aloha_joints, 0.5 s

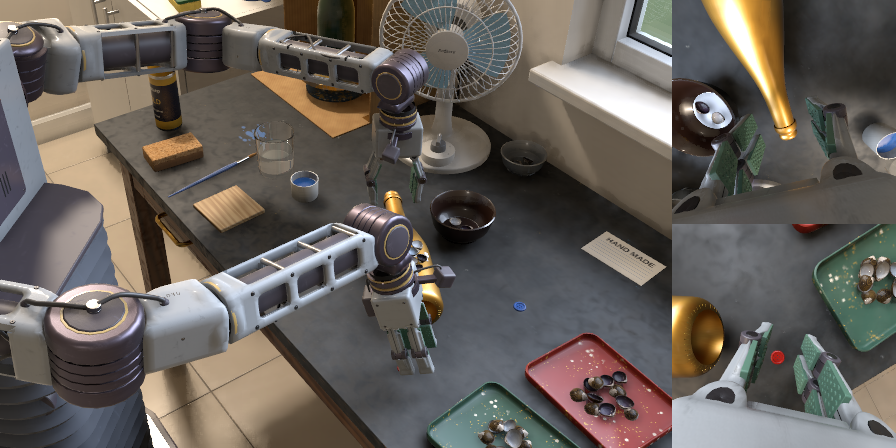R joints 86 7 -94 58 -105 73 -125, 737 25 45, 29 0 -96, 0 -100 0, 40. L joints 72 50 -67 77 77 -96 -51, 663 374 82, 0 0 -100, -97 -25 0, 66. Torso joints 230. Camera 751 -823 984, -12 76 -64, 99 16 0
[1.257, 0.874, -1.163, 1.350, 1.337, -1.676, -0.895, 0.59, 1.494, 0.122, -1.647, 1.019, -1.841, 1.276, -2.186, 0.36, 0.230]

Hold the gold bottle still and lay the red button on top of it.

[1.257, 0.864, -1.167, 1.338, 1.332, -1.679, -0.889, 0.50, 1.490, 0.121, -1.648, 1.017, -1.842, 1.273, -2.186, 0.36, 0.230]
